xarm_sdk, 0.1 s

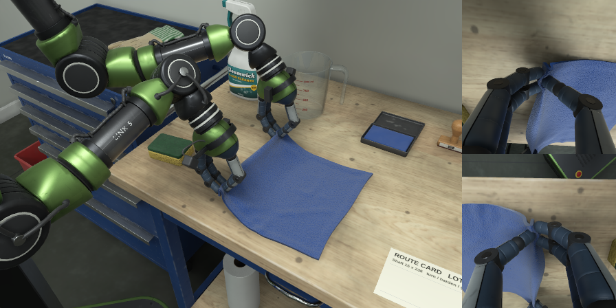R 439 8 958, 1 0 -100, -78 63 0, 0, tips 0 -13 143, 12 2 145, -12 2 145. L 591 157 956, 0 -1 -100, 72 -70 0, 0, tips 0 13 144, 12 -3 146, -12 -2 146. Camera 409 -573 1520, 7 76 -64, 99 -15 -7
right.set_servo_cartesian([439.3, 7.5, 958.0, -179.7, 0.3, -128.8])
right.set_gripper_position(0)
right.move_thumb(0.0, -13.2, 143.5)
right.move_index(11.5, 1.8, 145.3)
right.move_middle(-11.5, 1.8, 145.4)
left.set_servo_cartesian([591.5, 157.2, 956.4, 179.7, 0.2, 45.7])
left.set_gripper_position(0)
left.move_thumb(0.0, 12.8, 143.9)
left.move_index(11.5, -2.7, 145.9)
left.move_middle(-11.5, -1.7, 145.6)

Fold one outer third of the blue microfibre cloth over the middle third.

right.set_servo_cartesian([414.5, 30.9, 965.2, -180.0, 0.1, -128.8])
right.move_thumb(0.0, 5.7, 134.5)
right.move_index(11.5, -13.3, 137.0)
right.move_middle(-11.5, -13.7, 137.3)
left.set_servo_cartesian([567.6, 181.9, 963.9, 180.0, 0.3, 45.7])
left.move_thumb(0.0, -7.5, 133.4)
left.move_index(11.5, 13.3, 137.1)
left.move_middle(-11.5, 13.9, 137.0)
